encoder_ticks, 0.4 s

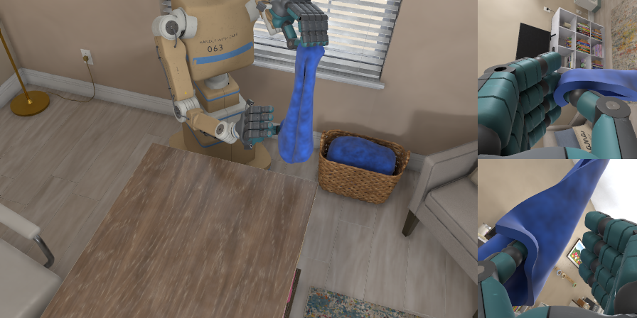R joints 34 6 86 141 -21 -80, 753 -106 1067, 71 39 59, -4 -81 58, 73, tips 0 -52 180, 43 47 184, 14 47 184, -14 47 184, -43 47 184. L joints 112 2 49 -12 -86 48, 787 -31 1399, 95 7 -30, -26 -36 -90, 0, tips 0 16 180, 43 -5 183, 14 -5 183, -14 -5 183, -43 -5 183. Torso joints 366. Camera 1728 -751 2145, -61 31 -73, 45 89 0
2434,2119,3021,3652,1813,1143,73,0,-52,180,43,47,184,14,47,184,-14,47,184,-43,47,184,3321,2071,2608,1907,1074,2592,0,0,16,180,43,-5,183,14,-5,183,-14,-5,183,-43,-5,183,366

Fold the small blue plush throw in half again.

2426,2105,3030,3635,1813,1146,40,0,-34,180,43,29,184,14,29,184,-14,29,184,-43,29,184,3321,2071,2607,1908,1074,2593,1,0,-10,167,43,5,179,14,5,179,-14,5,179,-43,5,179,366
